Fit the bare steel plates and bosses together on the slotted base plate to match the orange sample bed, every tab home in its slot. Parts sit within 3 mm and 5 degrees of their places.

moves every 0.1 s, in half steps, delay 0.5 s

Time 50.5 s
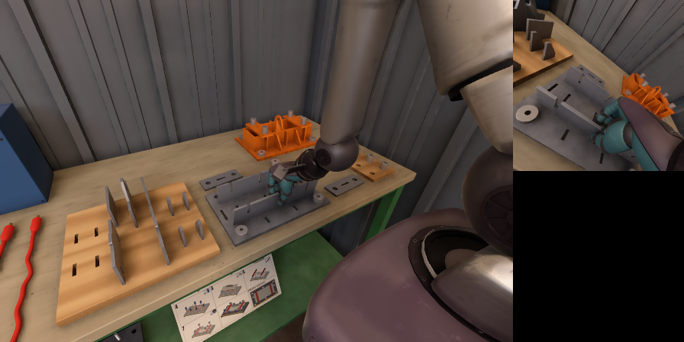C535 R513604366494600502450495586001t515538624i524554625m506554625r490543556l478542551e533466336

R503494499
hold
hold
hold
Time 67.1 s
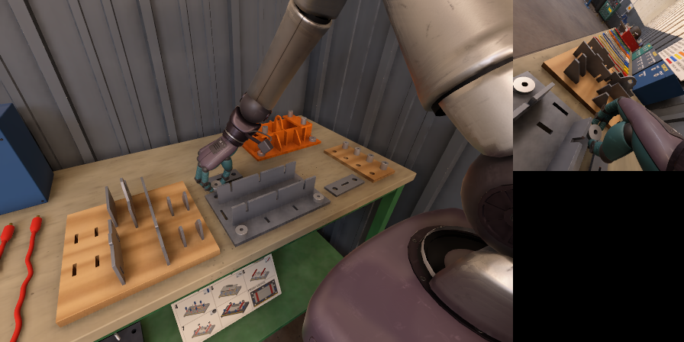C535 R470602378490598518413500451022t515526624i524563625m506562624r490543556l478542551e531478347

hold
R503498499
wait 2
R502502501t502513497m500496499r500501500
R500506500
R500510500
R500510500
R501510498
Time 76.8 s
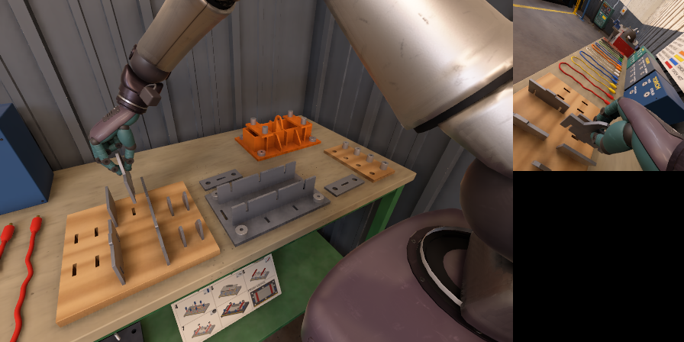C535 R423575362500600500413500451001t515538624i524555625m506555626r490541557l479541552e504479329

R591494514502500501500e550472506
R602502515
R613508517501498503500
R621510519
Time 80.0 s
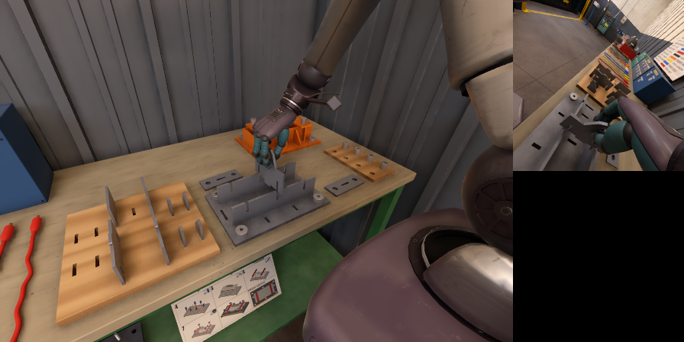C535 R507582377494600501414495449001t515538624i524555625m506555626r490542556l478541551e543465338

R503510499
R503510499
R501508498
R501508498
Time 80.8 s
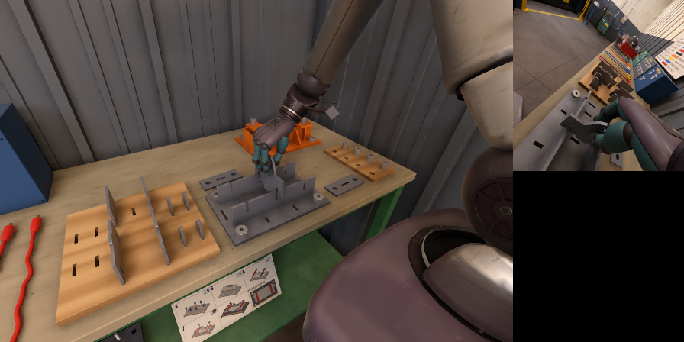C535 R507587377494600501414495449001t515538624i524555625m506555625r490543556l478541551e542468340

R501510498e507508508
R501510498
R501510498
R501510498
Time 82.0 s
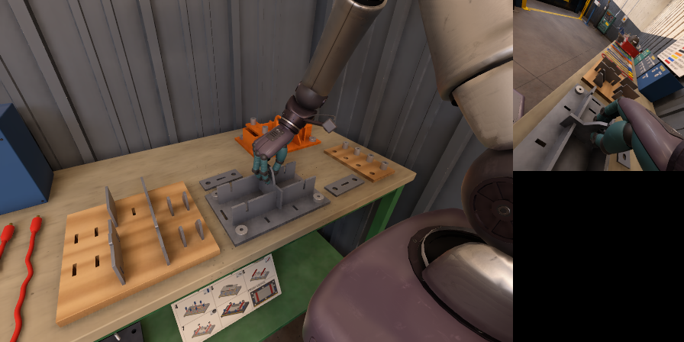C535 R507594377494600501414495449001t515538624i524555625m506554625r490543556l478541551e543472345

hold
R501500498t501510497i498495498m500495498
Rt500502499i500499499m500499499
R503498499t500499500i500502500m500502500
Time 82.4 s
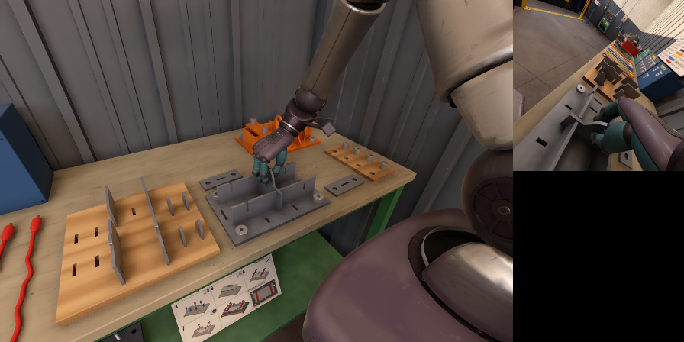C535 R507596377494600501414495449001t515538624i524555625m506554625r490543556l478541551e542473346

R503494499t500497500i500504500m500504500
R503480499t500494500i500506500m500507500r500499501l500500501
R501462498t500494500i500505500r500498504
R501440498t500496500l501498505
R499426497t500498500i500502500m500502500r500499507l500499503
R493428496r500499505l501497504
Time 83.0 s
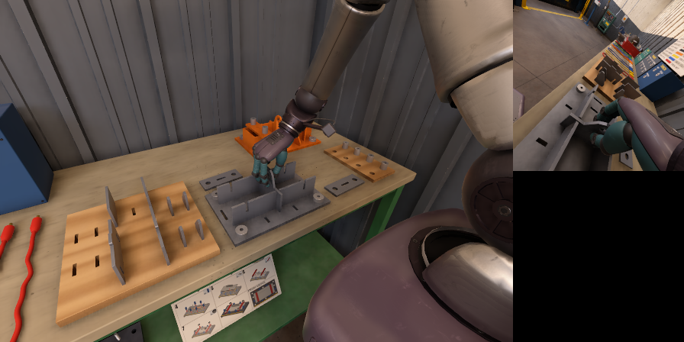C535 R507596377494600501414495449004t515537624i524557625m507556625r490543556l478541551e542473346

R481442493r500499504l501498503
R461460491r500500502
R442474489r500500502
R417484484501500498500l500501501e472496488
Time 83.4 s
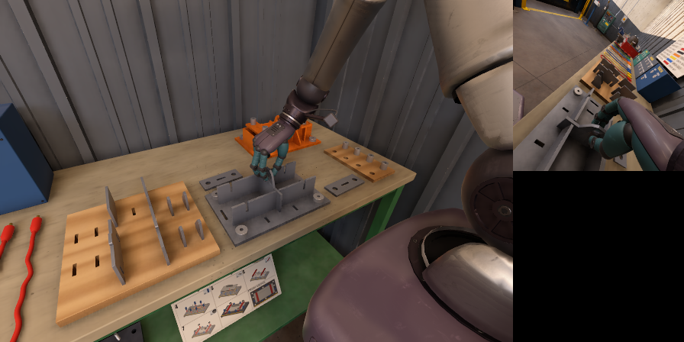C535 R507589377494600501414495449016t515531624i524562625m507563625r490541560l479540554e543470343

R396492479e463502492
R382500476499502497500l500501501e454510496
R378508476499502497500l500500501e445518498
R376510475l500500501e442522501
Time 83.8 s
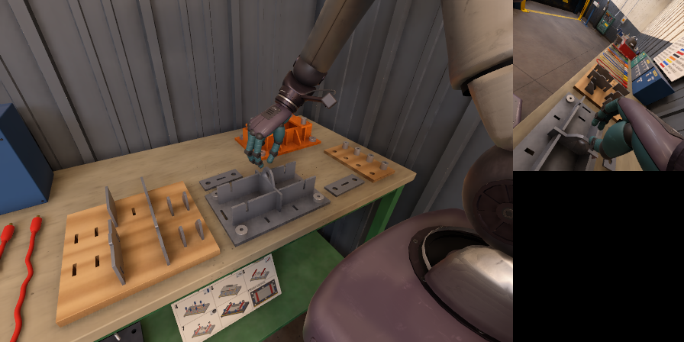C535 R502579376494600501414495449017t515531624i524563625m507563625r490540565l479538558e542464336

R376512475501500498500e439526502
R376512475
R376512475501500498500
R377512477
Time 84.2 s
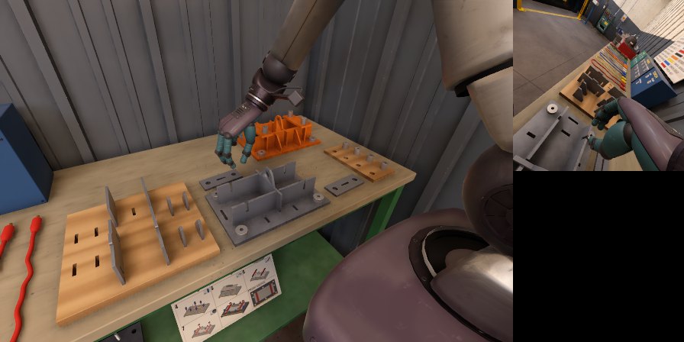C535 R484579372496600500414497449017t515531624i524563625m507563625r490540566l479539559e535464334

R377512477500502500500
R378514476500502500500e433548496
R378514476e431552495
R378512476501500498500e429556491
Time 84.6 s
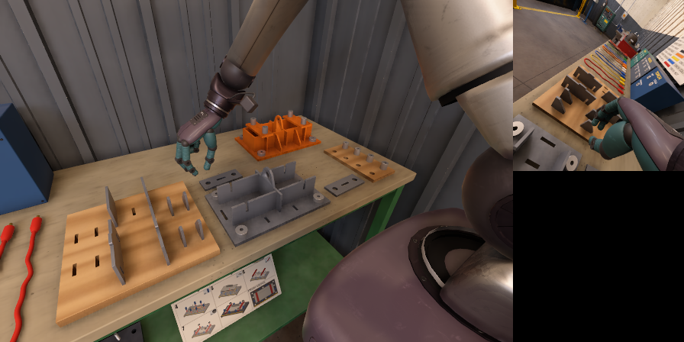C535 R461581368497600500414498450017t515531624i524563625m507563625r490540566l479539560e525468334

R380512477e428562488
R387510476501500498500e432564486
R399510479500502500500
R423506485500502500500
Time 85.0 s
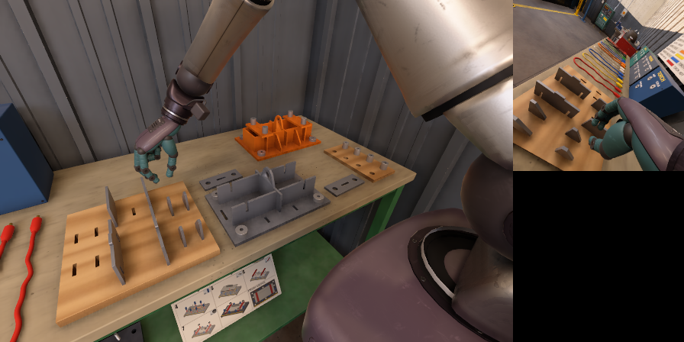C535 R439584364499600500413499450017t515531624i524563625m507563625r490540566l479539560e512476333

R448504491
R473502494
hold
hold
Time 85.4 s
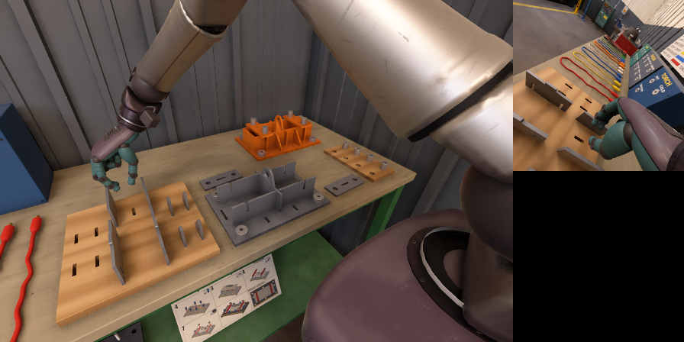C535 R417586360500600500413500450017t515531624i524563625m507563625r490540566l479539560e499486331

hold
R504516500
R504536500t500503500i500497500m500496500
R503558499t500504499i499499500m499498499
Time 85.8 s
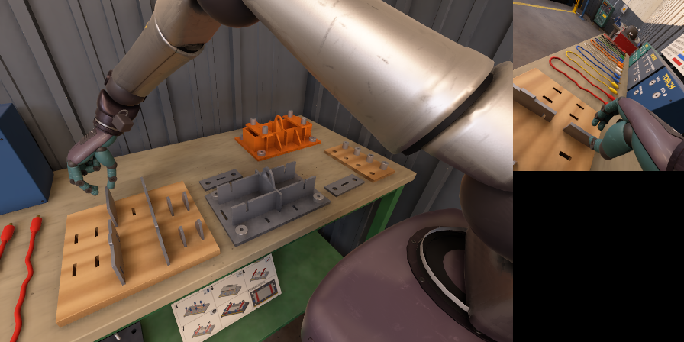C535 R408587359501600500413500451017t515531624i524563625m507563625r490540566l479539560e493493329

R502564501t500503500i500497500m500497500
R503558499t500504499m500498499
R503544499t500503500i500496500m500496500
R503524499t500503500i500495500m500496500
R503510499i500495500m500496501
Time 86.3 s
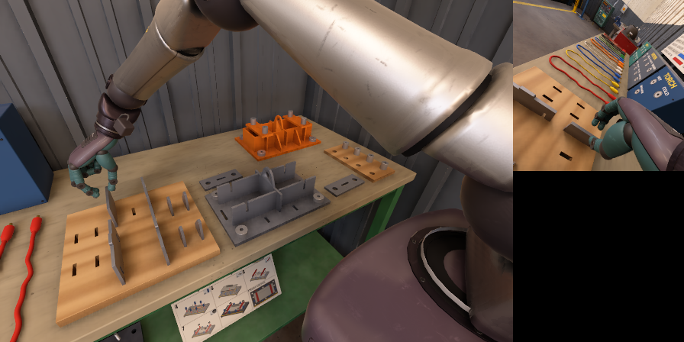C535 R408590359500600500413500451016t515531624i524562625m507563625r490540566l479539560e492495330

Rt500503500i500495500m500496500
Rt499499500i500495500m500495500
Rt500501499i499499499m500499499
R503498499t500507497i499497498m500498498r500500499l500500499
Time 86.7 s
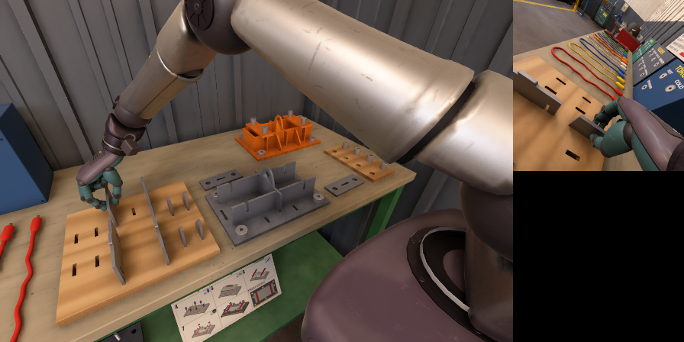C535 R408600359500600500413500451008t515536624i524559625m506559625r490540566l479539560e490501331

R503484499t501514496i499496498m499497498r500500497l501500497
R504468500t501514496i499494498m499495498e508484502
R507444500r500500497l501501497
R512430503i498492497m500493497r500500497l500500497
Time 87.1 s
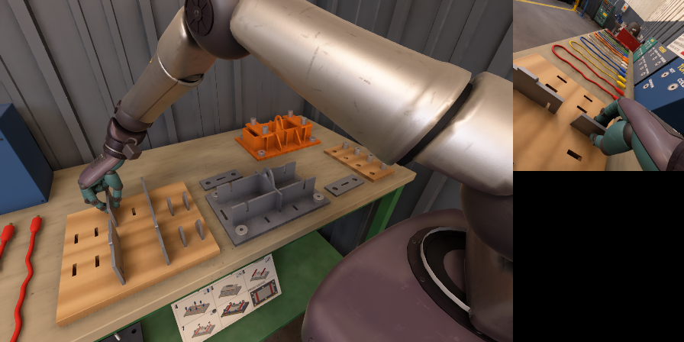C535 R408602359500600500413500451003t515536625i524554626m507555626r490540566l479539560e490502332

R521422503499500502500l500500498
R533426507497500501500r500500497l500500498
R544432512
R555442516497500501500i498493497r500501497l500501498
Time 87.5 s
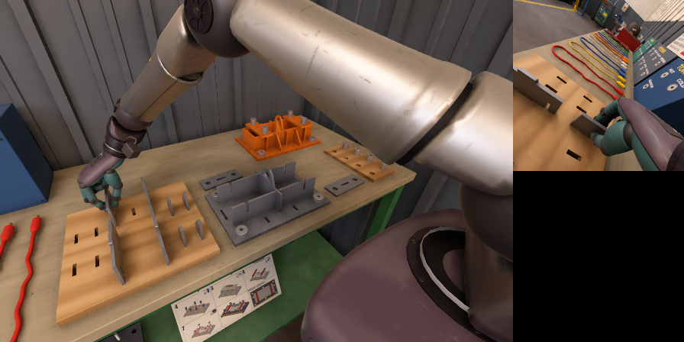C535 R408600359500600500413500451002t515538624i524555626m506555625r490540563l479539557e490501331

R566450517496500502500
R576458521495500504500e553454517
R588466523495500504500r499501499l500501499e558458520
R600472528495500504500e562460520
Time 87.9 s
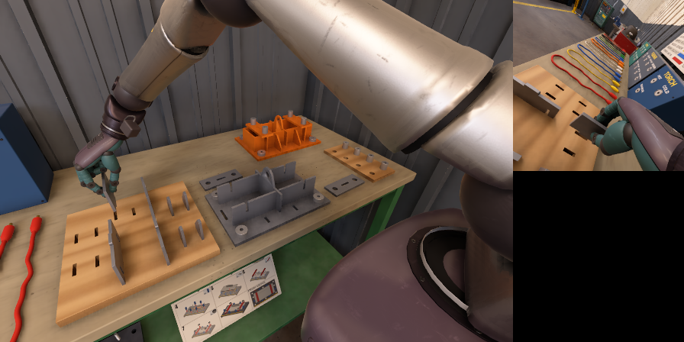C535 R411588360500600500413500451001t515538624i524554625m507555625r491540560l479539554e494492330

R617478533494500503500e567462520
R634482536493500505500r500501499l500501499e574462524
R653484542493500505500e582466526
R669484547492500507500
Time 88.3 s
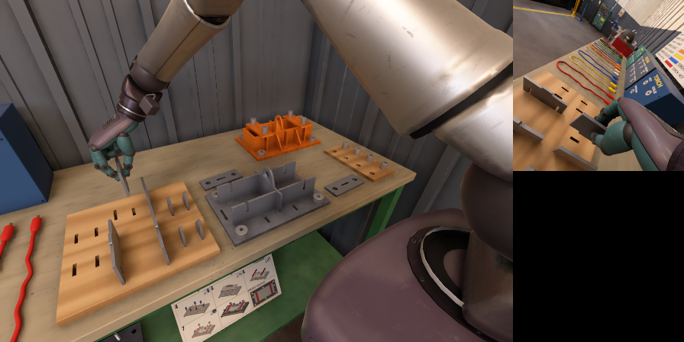C535 R421579363498600498413497451001t515538624i523554625m507555625r491541558l479540552e502483331

R677484549492500507500
R679484550490500506500
R679486550490500506500
R679486550490500506500e579502532
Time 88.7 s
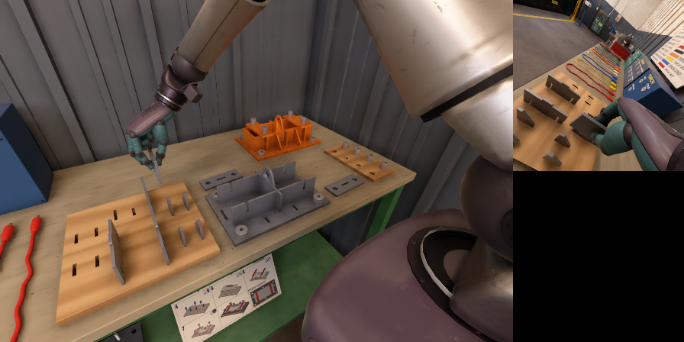C535 R441576368496600494413493451001t515538624i523554625m507554625r490542557l478541551e514475335

R678486552492500507500e580508533
R673486549492500507500e575514534
R658490543492498507500e566522534
R642494538493498505500e557526533
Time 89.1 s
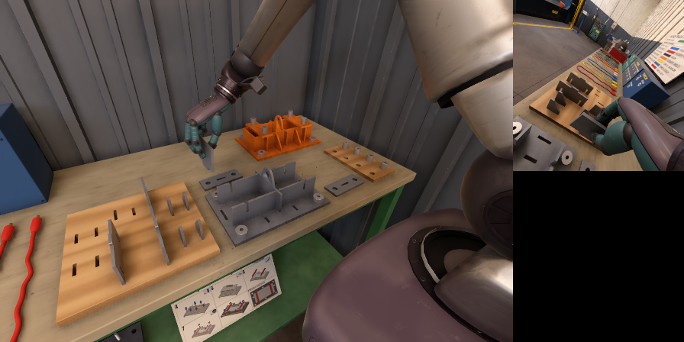C535 R471573377491599490413487452001t515538624i523554625m507554625r490542556l478542551e530470339

R620504532494498503500e550532533
R604510528494500503500
R590522524
R579532520496500502500
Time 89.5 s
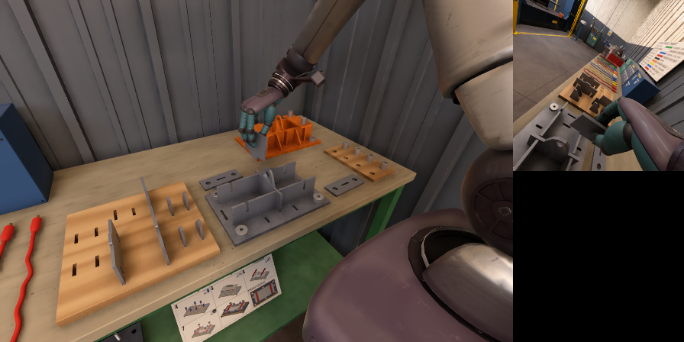C535 R501571386487598484414481453001t515538624i523554625m507554625r490542556l478542551e544470343

R562542517
R549550512497500501500
R533558507
R520564502499500502500
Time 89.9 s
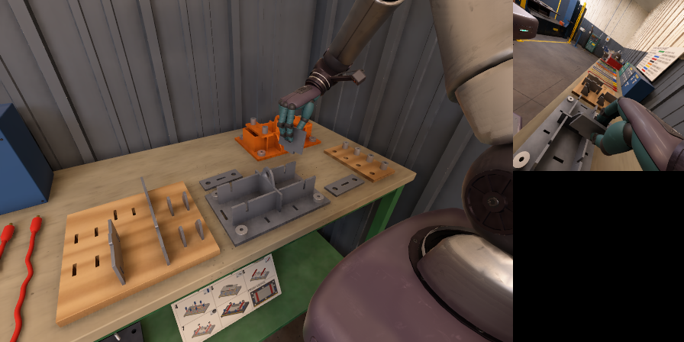C535 R524571392484597480415476453001t515538624i523554625m507554625r490542556l478542551e553475349

R509572501
R505574499e510550527
R501564498e508544523
R501548498e505532515
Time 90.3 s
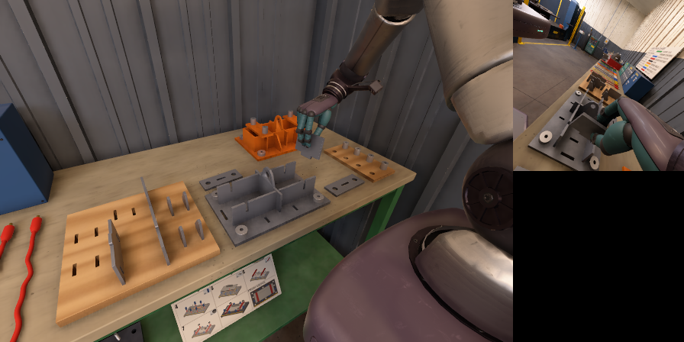C535 R536579396482596478415474454001t515538624i523554625m507554625r490542556l478542551e558482354

R499526497t502512496i499494498r500501500e499518509
Re500508504
hold
hold
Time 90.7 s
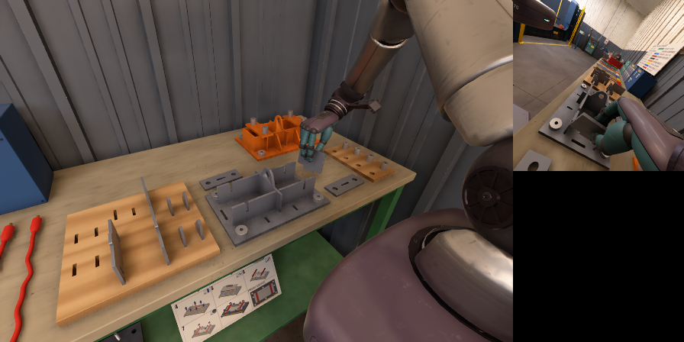C535 R539591396482596477415473454001t515538624i523554625m507554625r490542556l478542551e560491360

hold
hold
hold
R499498497
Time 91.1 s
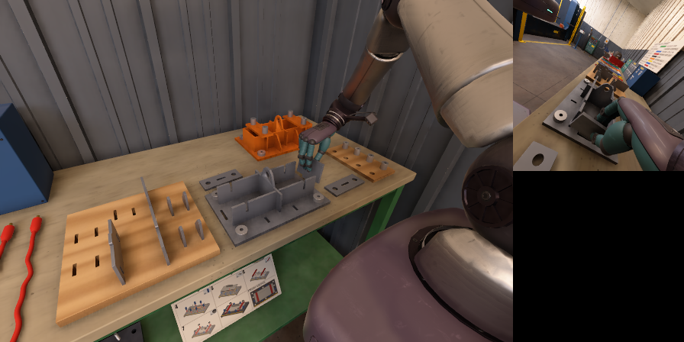C535 R539598396482596478415473454001t515538624i524554625m507554625r490543556l478542551e561495362

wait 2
R498498496501500498500
R496502495
R491504495502498497500
R491506495
R492506493
R494508494
R496508495
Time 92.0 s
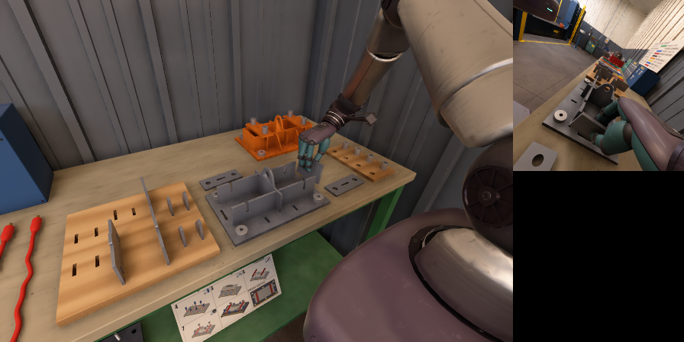C535 R538598396482596478415474454001t515538624i524554625m507554625r490543556l478542551e561495362

R499506497
R503502499
R506500501501500498500
R506498501502500497500
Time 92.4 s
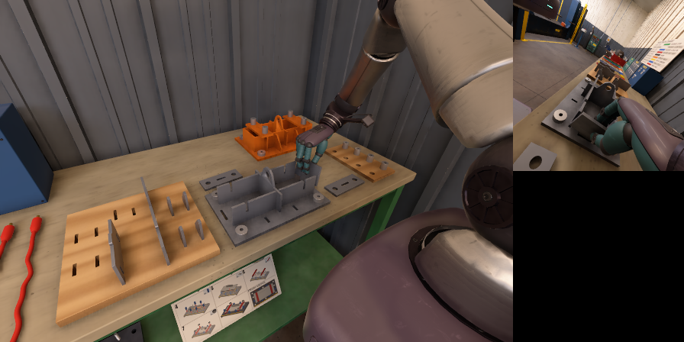C535 R537600395484596478415475453001t515538624i524554625m507554625r490543556l478542551e559495362

R506498501503500495500
R504496500505500491500
R498496499508500486500
R490498497511498481500
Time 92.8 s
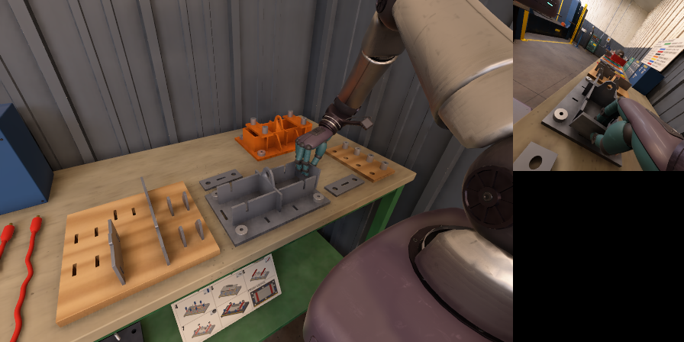C535 R537601395484596478415475453001t515538624i524554625m507554625r490543556l478542551e559496362

R485498494514498480500
R485498494515498481500
R487498495514500487500
R490498494513500494500
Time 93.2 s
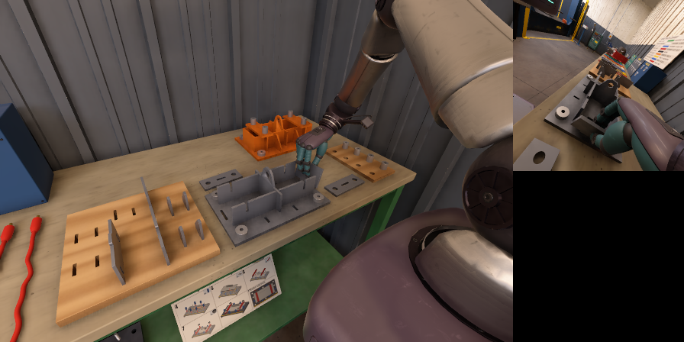C535 R538602396487597480414479453001t515537624i524554625m507554625r490543556l478542551e558495362

R494498494513500498500
R496500491511500502500
R500502488509500505500
R504506489506500506500
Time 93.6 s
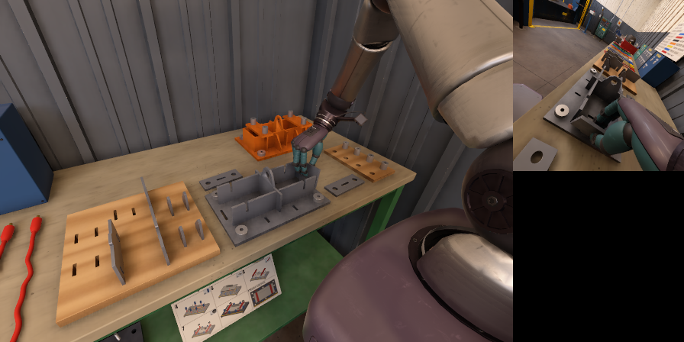C535 R536602395499599488413493451001t515537624i524554625m507554625r490543556l478542551e552490359

R505506491504500505500
R504506493502500504500
R500502496501500503500
hold
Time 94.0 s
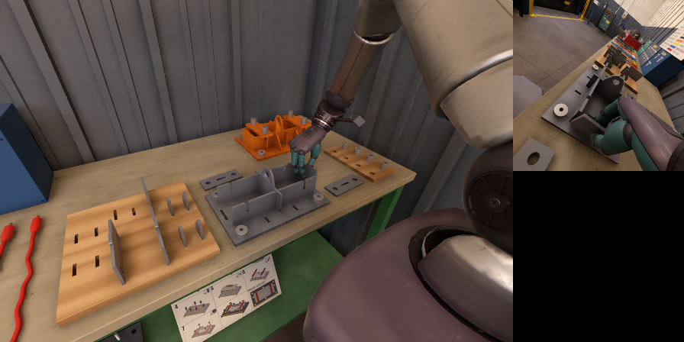C535 R535602395500600495413497451001t516537624i524554625m507554625r490543556l478542551e551486357

hold
hold
R501500498t501509497i499496499m499496498
Rt500503499i500499499m500499499e509502501
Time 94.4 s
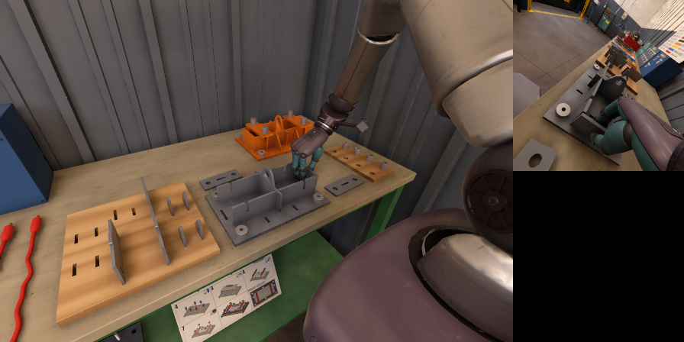C535 R535604394497600498413496450001t516537624i524554625m507554625r490543556l478542551e552486356

Rt500499500i500501500m500501500
R501494498t500496500i500503500m500503500
R501480498t500494500i500506500m500506500
R499462497t500494500i500507500m500507500r500500503l500499501
R499440497t500497500i500505500r500499504l501498505
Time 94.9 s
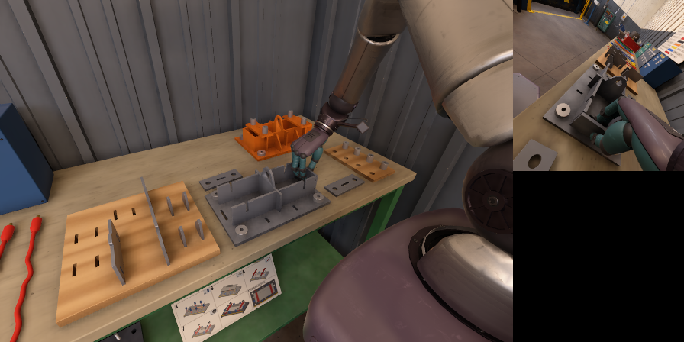C535 R535604394497600497413496450001t516537624i524554626m506554625r490543556l478542551e553486357

R498424496i500503500m500503500r500498507l500498504
R492422493l501499506
R486430488r500500503l500499504
R474440481r500500502l500499504
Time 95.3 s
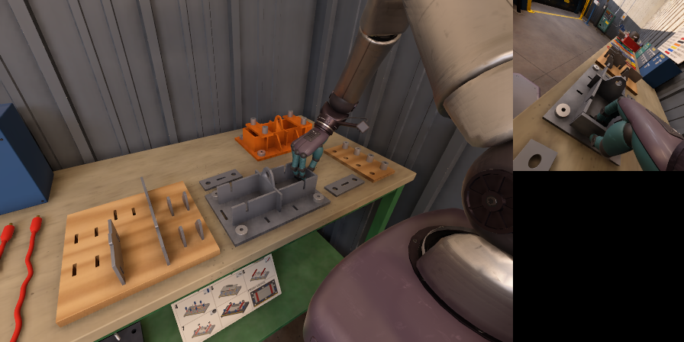C535 R535603394497600497413496450009t515534624i524558625m506558625r490543556l478542551e554485356

R462450474l500500502
R449458468
R440468461r500499501e482466467
R429476455e481468466
